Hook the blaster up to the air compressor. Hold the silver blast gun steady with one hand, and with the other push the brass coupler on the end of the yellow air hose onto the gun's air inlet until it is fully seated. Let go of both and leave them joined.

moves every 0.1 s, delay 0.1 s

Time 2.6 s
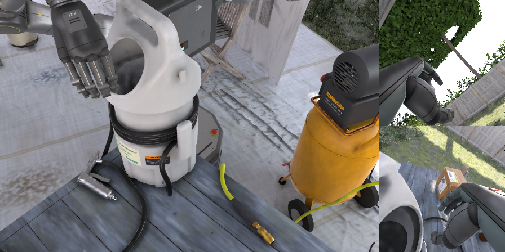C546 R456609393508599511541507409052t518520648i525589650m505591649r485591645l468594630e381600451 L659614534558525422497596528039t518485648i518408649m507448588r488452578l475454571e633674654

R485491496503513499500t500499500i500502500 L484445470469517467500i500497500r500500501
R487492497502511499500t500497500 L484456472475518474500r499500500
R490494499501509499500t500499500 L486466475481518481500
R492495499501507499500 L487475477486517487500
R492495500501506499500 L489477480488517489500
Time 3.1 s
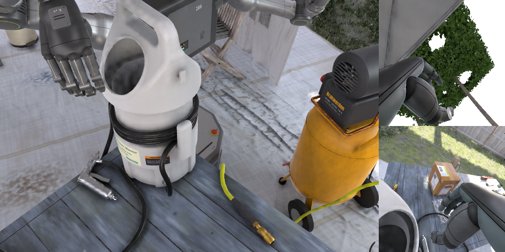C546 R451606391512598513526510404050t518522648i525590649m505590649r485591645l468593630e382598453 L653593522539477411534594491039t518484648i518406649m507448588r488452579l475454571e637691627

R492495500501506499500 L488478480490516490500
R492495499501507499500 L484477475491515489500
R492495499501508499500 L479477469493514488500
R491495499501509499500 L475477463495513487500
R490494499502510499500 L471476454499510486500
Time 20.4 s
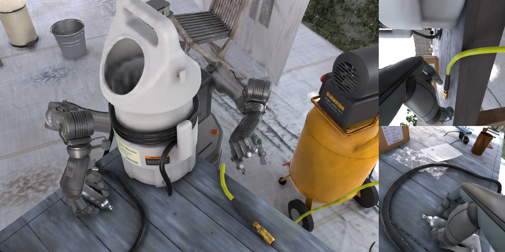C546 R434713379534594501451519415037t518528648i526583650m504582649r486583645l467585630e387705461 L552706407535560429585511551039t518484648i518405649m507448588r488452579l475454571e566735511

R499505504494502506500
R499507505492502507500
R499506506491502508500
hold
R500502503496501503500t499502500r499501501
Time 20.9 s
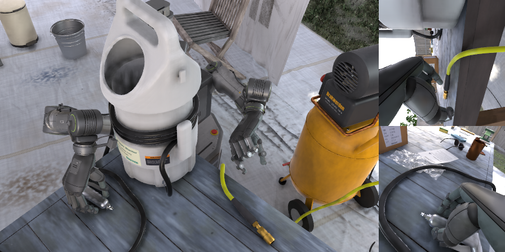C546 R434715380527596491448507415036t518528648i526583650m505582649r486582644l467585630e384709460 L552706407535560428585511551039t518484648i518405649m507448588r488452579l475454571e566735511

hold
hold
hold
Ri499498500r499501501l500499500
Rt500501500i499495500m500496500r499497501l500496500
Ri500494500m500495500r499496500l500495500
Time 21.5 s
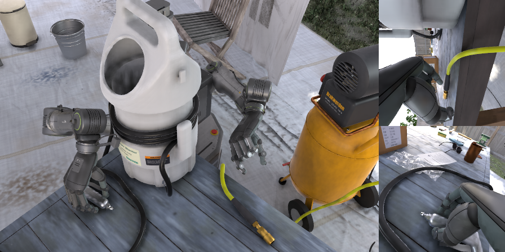C546 R434715380525596489447504415035t518529648i525582650m505582649r486582644l467585630e383710459 L552706407535560429585511551039t518484648i518405649m507448588r488452579l475454571e566735511

Ri500493500m500495500r499495500l500494500
Rt500501500i500493500m500495500r500495500l500494500
Ri500493500m500495500r500496500l500494500
Ri500493500m500495500r500496500l500494500
Ri500498499m500495500r500496500l500494500
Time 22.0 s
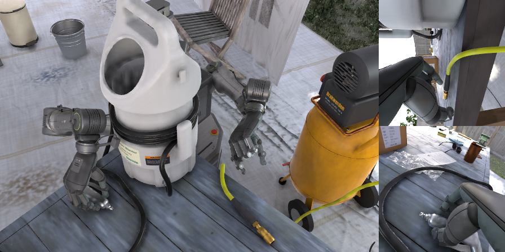C546 R433715380525596489447504415027t518528648i525572650m505574649r485576644l467575630e383710459 L551706407535560428585511551039t518484648i518405649m507448588r488452579l475454571e566735511

Rt500503500i500497499m500499500r500496500l500494500
Rt501521495i499488496m500496498r500494501l500495500
Rt503537488i499480493m501492496r500493501l501497499
Rt505547481i498474489m501489495r500495499l501496499
Rr500495498
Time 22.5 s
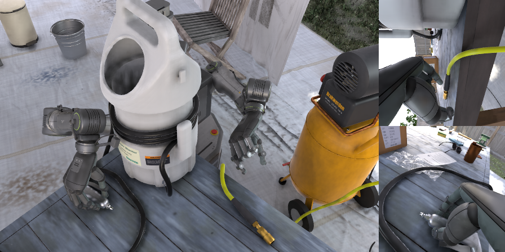C546 R433715380525596489448504415024t518530648i525571650m505571649r485571645l467569630e383710459 L551706407535560428585511551039t518484648i518405649m507448588r488452579l475454571e566735511

Ri500472488m500488495r500494498l501497499
Rr500497499
Rt505545481l500499500
Rr501497499l499500500
hold
hold
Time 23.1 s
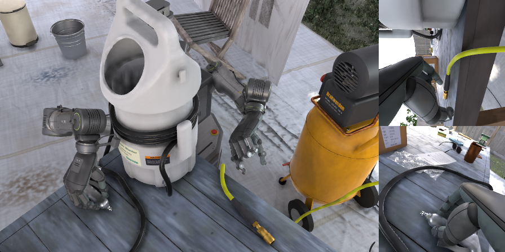C546 R433716380525596489447504415023t519530648i523571650m504570649r485569644l467567630e382711459 L551706407535560428585511551039t518484648i518405649m507448588r488452579l475454571e566735511

R501494500
R501487498
R504477493500497499500
R509470489500494498500t502545481l500499500
R520470480499486497500
R531476472498479496500
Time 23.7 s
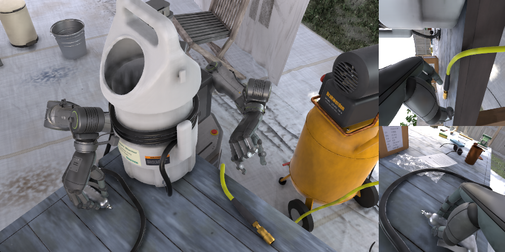C546 R434711378526596490449505414023t519531648i524571650m504571649r485570645l467567629e387704463 L552706407535560429585511551039t518484648i518405649m507448588r488452579l475454571e566735511

R539482466497474495500r500495498l501499500
R543489465497472494500
R544494467497472494500
R545499470497473494500
R544503473497475494500
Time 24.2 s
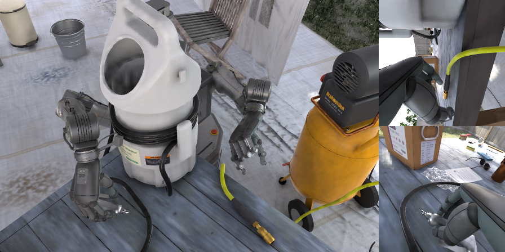C546 R449705367533594499480506402023t519531648i524571650m504571649r485570645l468565630e403694461 L552706407535560429585511551039t518484648i518405649m507448588r488452579l475454571e566735511

R543505475497477494500t501545481l500499500
R538507478497479495500
R532509481497482495500
R524509485498486496500
R517507489498490497500
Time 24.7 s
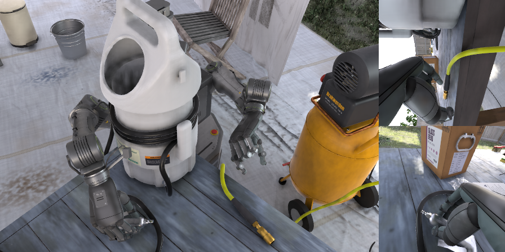C546 R465708357538592508511504401023t519531648i524571650m504571649r485570645l468565630e417694453 L552706407535560429585511551039t518484648i518405649m507448588r488452579l475454571e566735511

R510503494
R505501497499497499500t500544482l500499500
R502499500499498499500
R501499501
hold
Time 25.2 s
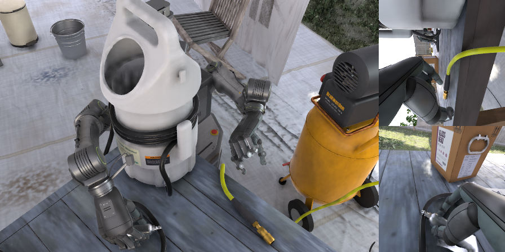C546 R470711354540591510520502402022t520531648i523572650m504571649r485569644l468564630e422696449 L552706407535560429585511551039t518484648i518405649m507448588r488452579l475454571e566735511

Rt498544482l499501500
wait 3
Rt497544482l501499500
R500499501
Re496496499 Le501501498
Re492493499 L500500502e502502496
Re489489500 Le503504495
R500499502e487488500 Le503504495
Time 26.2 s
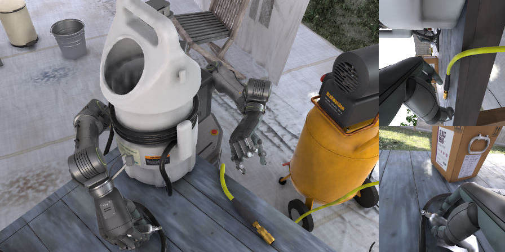C546 R470711354540591510520502402022t520531648i523572650m504571649r485568644l468565630e421695449 L552706407535560428585511551039t518484648i518405649m507448588r488452579l475454571e566736511

Rt496544482i500470487e485487500 Le503504494
Re483486499 L500499501e502503494
Re482484498 Le502503494
Re481484497 Le502503494
Re481484497 Le501504494
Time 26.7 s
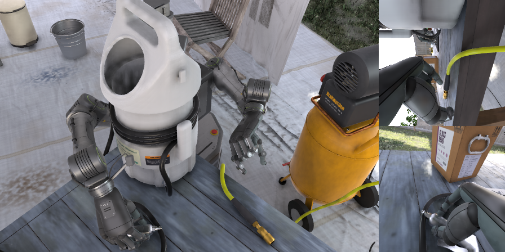C546 R470711354540591510520502402022t520531648i524572650m504571649r485569644l468565630e414689450 L552706407535560428585511551039t518484648i518405649m507448588r488452579l475454571e568737509

Rt495544482i499471488e481485496 Le500503495
R500499502e482485495 Le500503495
Re482486494 Le499502496
Ri495474489m501490496e483487493 Le498502496
Re483488493 Le498502497
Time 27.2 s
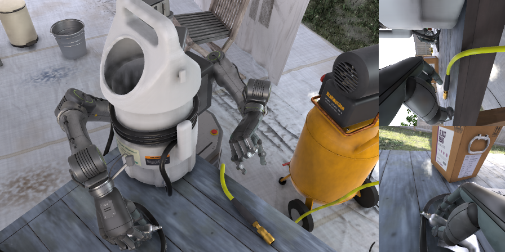C546 R470711354540591510520502402023t519530648i529571651m504570649r485569644l468565630e407683449 L551706407535560428585511551039t518484648i518405649m507448588r488452579l475454571e568739507

Re484489492 Le497502497
Ri499471487m501489495e481486491
Re482487490
Re483487490
Ri492476490e487491492
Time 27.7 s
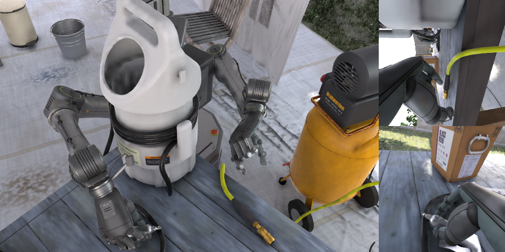C546 R470711354540591510520502402023t515529648i531570650m504570649r485569644l468566630e400678447 L552706407535560428585512551039t518484648i518405649m507448588r488452579l475454571e567740506

Rt501546481i491479491m501491495l500497499e488492491
Rt504546482i493478491m501491496e490492492
R499497502t507545482i497474489m501490495l502497499e492492493 Le494499500
Re490491492 Le493498500
Rt508545482e491492492 L500498502
